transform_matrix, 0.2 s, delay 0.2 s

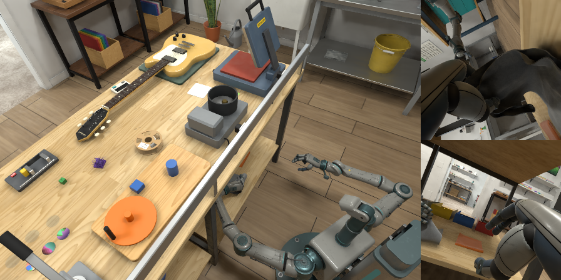R 521 -192 406, 50 53 -69, 72 19 67, 50, tips 15 15 122, 24 80 123, 7 80 123, -9 31 78, -18 32 70. L 677 116 310, 62 -74 -26, 75 66 -8, 0, tips 18 -49 120, 22 -62 122, 3 -47 123, -13 -50 120, -28 -65 107. Camera -66 728 1782, 58 -32 -75, -53 -85 -4
right matrix: -0.482 0.719 0.501 0.521 0.829 0.190 0.525 -0.192 0.282 0.669 -0.688 0.406; gripper: 0.050; thumb: 0.015 0.015 0.122; index: 0.024 0.080 0.123; middle: 0.007 0.080 0.123; ring: -0.009 0.031 0.078; little: -0.018 0.032 0.070
left matrix: -0.232 0.747 0.623 0.677 0.141 0.659 -0.739 0.116 -0.963 -0.083 -0.258 0.310; gripper: 0.000; thumb: 0.018 -0.049 0.120; index: 0.022 -0.062 0.122; middle: 0.003 -0.047 0.123; ring: -0.013 -0.050 0.120; little: -0.028 -0.065 0.107

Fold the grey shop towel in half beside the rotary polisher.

right matrix: -0.482 0.719 0.501 0.521 0.829 0.190 0.526 -0.192 0.283 0.669 -0.688 0.405; middle: 0.006 0.080 0.123; little: -0.018 0.032 0.071
left matrix: -0.276 0.729 0.626 0.686 0.095 0.669 -0.737 0.122 -0.956 -0.144 -0.254 0.319; thumb: 0.022 -0.081 0.097; index: 0.020 -0.042 0.115; middle: 0.005 -0.035 0.116; little: -0.027 -0.066 0.107
